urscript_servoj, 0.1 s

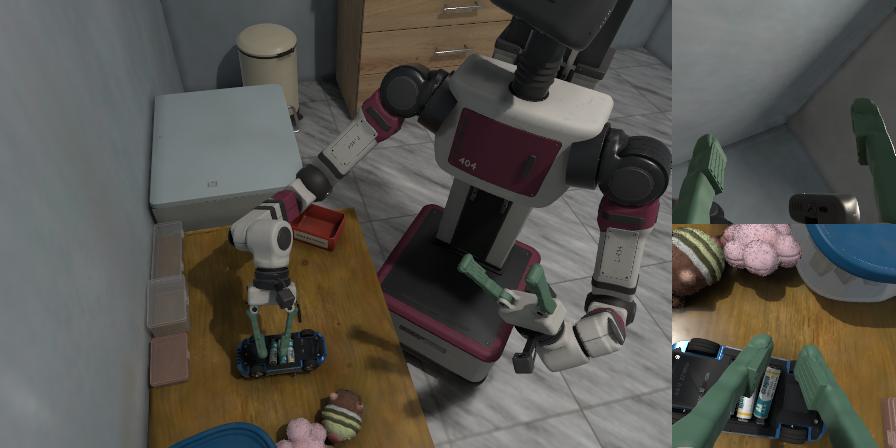R joints 25 30 83 -128 69 -37, 565 -206 104, 59 39 -71, 63 -78 9, 20. L joints 8 20 126 145 -40 38, 389 87 383, 18 -66 73, 22 75 62, 100. Torso joints 357. Camera 827 75 909, -56 -33 -76, -53 84 3
servoj([0.4335, 0.5206, 1.4541, -2.2275, 1.1964, -0.6544]) # right
rq_move(204) # right
servoj([0.1479, 0.3490, 2.2020, 2.5281, -0.6997, 0.6580]) # left
rq_move(0) # left
set_torso([0.357])

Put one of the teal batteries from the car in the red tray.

servoj([0.4084, 0.4934, 1.3987, -2.2292, 1.1390, -0.7174]) # right
servoj([0.1474, 0.3501, 2.2025, 2.5298, -0.6993, 0.6568]) # left
